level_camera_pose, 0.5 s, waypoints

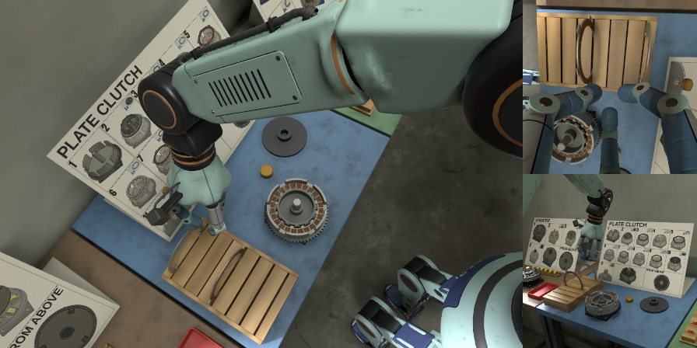R -121 575 173, -3 94 -33, -53 26 81, 20, tips 0 -18 147, 15 9 147, -16 9 146. Base. Camera 747, -5 91 41, 100 6 0
R470644293497594467447526581020t500500500i500500500m500500500 B500500500

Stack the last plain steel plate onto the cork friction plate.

R453647286506600501421504561020m500500501
